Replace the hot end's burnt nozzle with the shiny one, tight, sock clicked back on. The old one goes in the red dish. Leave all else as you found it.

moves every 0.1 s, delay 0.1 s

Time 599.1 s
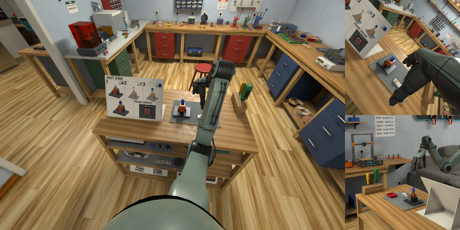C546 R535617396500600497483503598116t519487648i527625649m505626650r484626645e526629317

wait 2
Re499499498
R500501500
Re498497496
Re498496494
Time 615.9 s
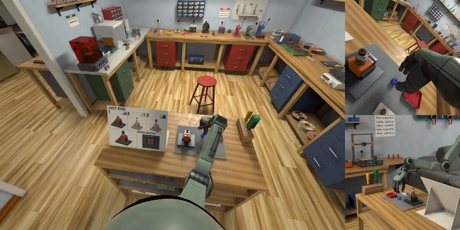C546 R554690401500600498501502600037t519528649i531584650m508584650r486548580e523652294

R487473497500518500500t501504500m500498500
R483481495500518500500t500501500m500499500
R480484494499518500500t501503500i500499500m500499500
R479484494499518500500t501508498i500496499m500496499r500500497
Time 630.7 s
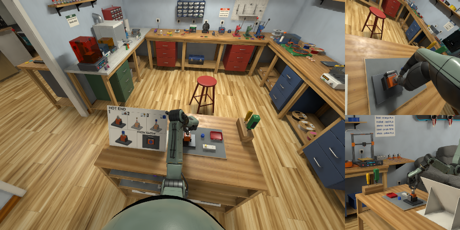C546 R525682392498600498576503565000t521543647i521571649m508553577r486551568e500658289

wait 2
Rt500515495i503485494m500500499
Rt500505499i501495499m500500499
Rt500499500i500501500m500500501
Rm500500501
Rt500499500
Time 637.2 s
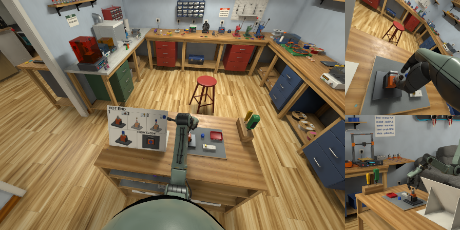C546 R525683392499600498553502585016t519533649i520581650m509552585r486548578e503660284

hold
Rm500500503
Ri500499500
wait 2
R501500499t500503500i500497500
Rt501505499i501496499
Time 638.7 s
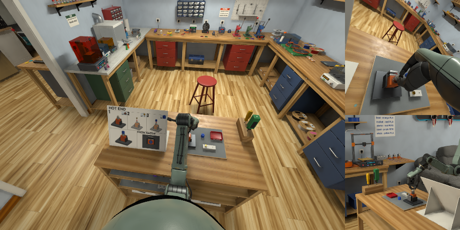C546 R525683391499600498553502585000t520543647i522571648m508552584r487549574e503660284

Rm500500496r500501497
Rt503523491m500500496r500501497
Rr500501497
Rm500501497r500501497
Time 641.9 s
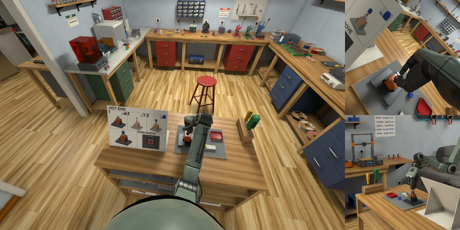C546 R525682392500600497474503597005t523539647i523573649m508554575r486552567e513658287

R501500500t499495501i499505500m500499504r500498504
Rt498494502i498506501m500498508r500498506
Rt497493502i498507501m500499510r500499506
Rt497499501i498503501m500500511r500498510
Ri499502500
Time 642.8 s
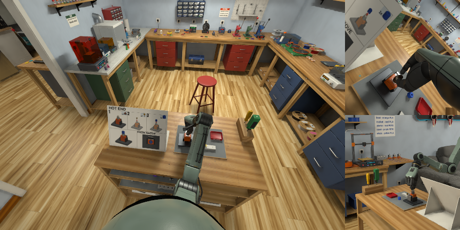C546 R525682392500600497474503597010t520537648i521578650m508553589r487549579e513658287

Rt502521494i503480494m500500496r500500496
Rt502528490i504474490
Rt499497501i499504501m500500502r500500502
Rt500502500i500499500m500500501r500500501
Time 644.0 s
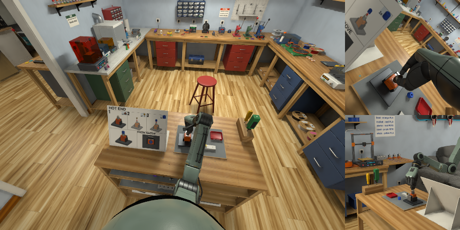C546 R525682392500600497474503597002t520542648i522572649m508553581r487550572e513658287

R501500500t504534484i506468484m500501498r500500498
Rm500500497r500501497
Rt504534484i501469484m500500497
R502499501500497499500m500500497r500501497
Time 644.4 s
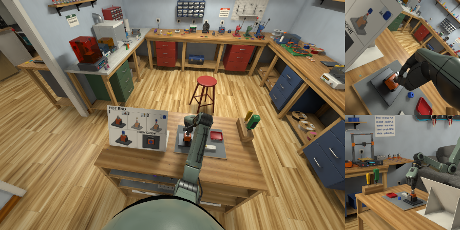C546 R525683392500600497474503597000t519544647i523569648m508553578r487551569e513658287

R502499501500483500500i505469485
R503500502500469500500t507534484
R503500502500463500500
R502500502500460500500
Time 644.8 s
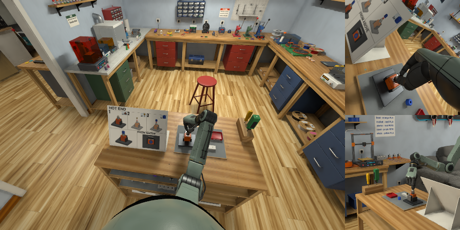C546 R525683392502600498439503579000t523544647i522570649m508554577r487551567e518653294

R501500502500459500500
R501500501500461500500
R500500502500463501500
R500500502499468501500t497532485i506468484m500501499
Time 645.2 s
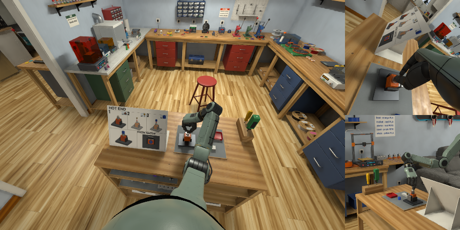C546 R525683392503600500405503531000t528546647i522570649m508554576r487551567e524639308

R499499500499482500500
hold
Rt498526487i505472486
R501499503
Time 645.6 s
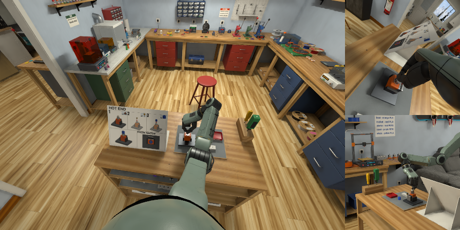C546 R524683391503600499401503516000t527553645i523565647m508555576r487551567e525635312

Rt493491504i498508503m500498514r500497512
Rt494502500i500497499m500498511r500497509
R501500502t493496502i499504501m500500501r500500501
Rt493494502i499504501m500500497
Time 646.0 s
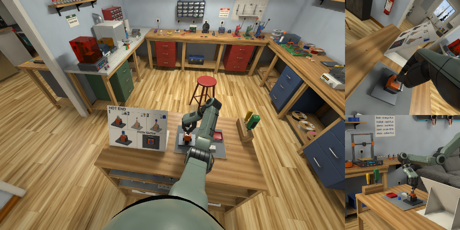C546 R524682392503600499401503516000t526551646i522567648m508553585r487549575e525635313

Rt493492502i499505501r500501498
Rt493490502i499504501m500498504r500499505
Rt493490501i499503501m500500506r500499507
R501500502t494493501i500502501m500500506r500499506
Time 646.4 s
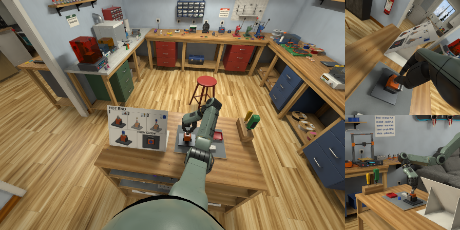C546 R525682392503600499401503516002t522541649i521573650m508551585r487549576e525635312

Rt496496499m500501504r500499504
Rt499498500i500501500
Rt500498500i500502500
hold
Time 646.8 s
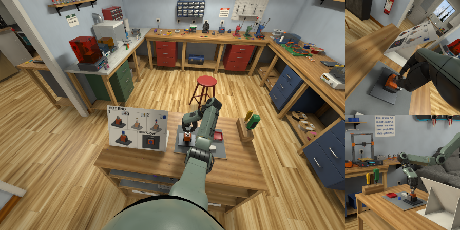C546 R525682392503600499401503516007t519537649i521574650m508552589r487548580e525635312

hold
Rt500499500i499501500
R499500499t500497500i499503500
hold
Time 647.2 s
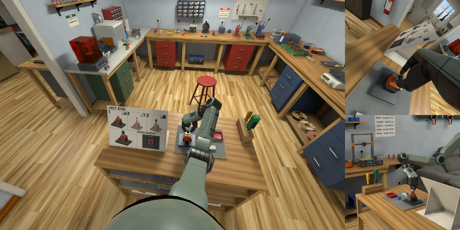C546 R524683392503600499401503516010t519536649i521576650m508552589r487548580e525635312

hold
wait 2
Ri500501500
Rt501497500i500503500
R500500499
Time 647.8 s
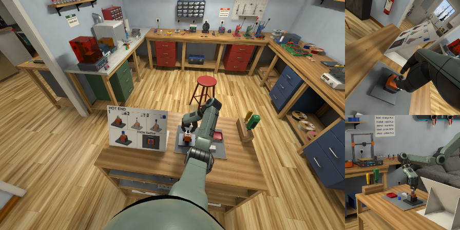C546 R524683391503600499401503516013t519534649i520579650m508552589r487548580e525635312

hold
Rt500499500
hold
Rt500499500i500501500
Rt500497500i499503500
hold
Rt500498500
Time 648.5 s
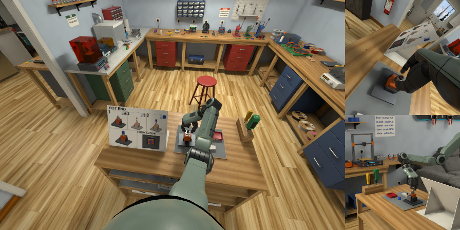C546 R524683391503600499401503516019t520530649i520582650m508552589r487548580e525635312

hold
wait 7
R500489500500502500500
R500479500500506500500
R500478500500512500500
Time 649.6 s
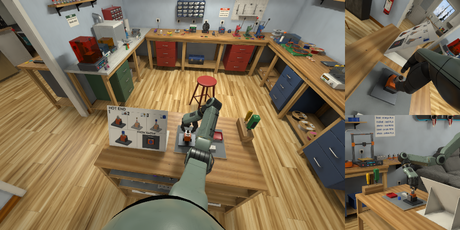C546 R524679391503600499402503518021t520529649i520583651m508552589r487548580e525636311

R499482499500515500500
R499490499500510500500
R500497500
hold
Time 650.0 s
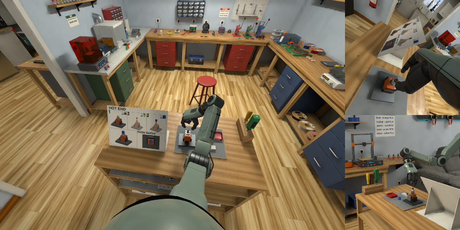C546 R524673391503600499406503534021t520529649i520583651m508552589r487548580e525639309

hold
Ri500501500
Rt518507500i500508500m499499505r500500501
Rt547528491i501541495m498511535r500499518
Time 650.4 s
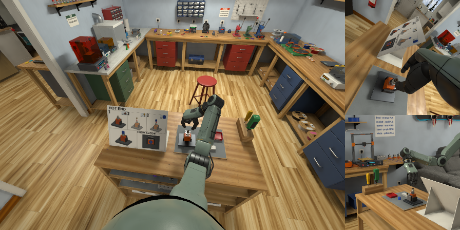C546 R524673391503600499406503534021t520529649i520584651m508552589r487548580e525639308

Rt561552473i506569481m495561560r496531556
Rt545570455i512573469m496615538r492592556
Rt504572446i511545474m500613502r492618522
Rt486548463i509517487r495592485
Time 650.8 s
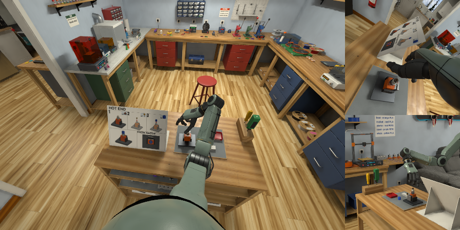C546 R524673391503600499406503534040t589588616i528658629m503635651r481603645e525639308

Rt486521484i504505495r499539478
Rt496503499i501478515m500499501r500511491
Rt501487513i497424519m500442522r501476515
Rt493474524i494389483m500385498r505409515
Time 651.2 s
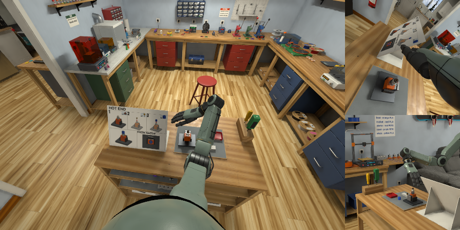C546 R524673391503600499406503534025t573621592i533655630m506673632r478669622e525639309

Rt478463527i494410445m501385450r508379471
Rt474472517i497458442m502431431r507410430
Rt481482508
Rt491492502i500499492
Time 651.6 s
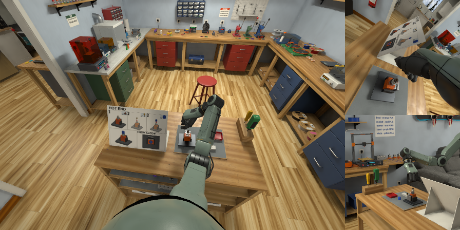C546 R524673391503600499406503534000t549585620i527550585m507548589r486544587e525639308

Rt497494502i500501494m500500492r500501493
R499500500500501501500t498496502i500501495m500501494
R498502500500507502500i500500498m500501496r500500499
R498505500500513503500t499499500i500500499
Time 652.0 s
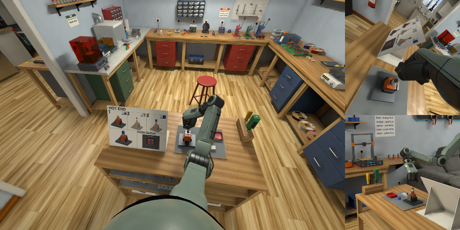C546 R524673391502600499407502536000t545578622i527551578m507548578r486545571e524640307

R498505499501516503500i500500499
R497505499501516503500
R497505499501516504500
R497506499501516504500
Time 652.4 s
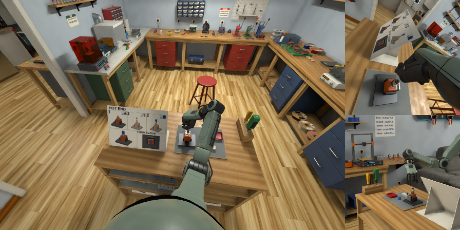C546 R523675391497600500418497557000t545577622i527551577m507548577r486545571e523647300

R498506499501516504500
R498505500500516504500
R497505500500516503500
R497505499501516503500
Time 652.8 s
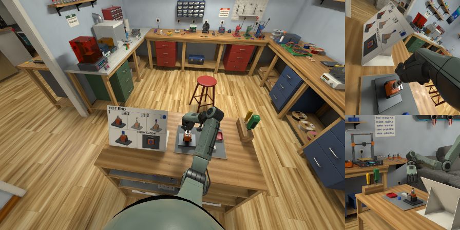C546 R522677391490600501435493576000t545577622i527551577m507548577r486545571e520653293

R497506499501516503500
R497506499501516504500
R497506499501515504500
R497506499501515503500
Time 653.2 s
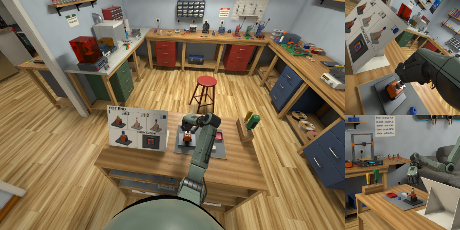C546 R521680391486599505457489589000t545577622i527551577m507548577r486545571e516658285

R496506499500516503500
R496506499500516503500
R497506498501516503500
R497505498501516504500
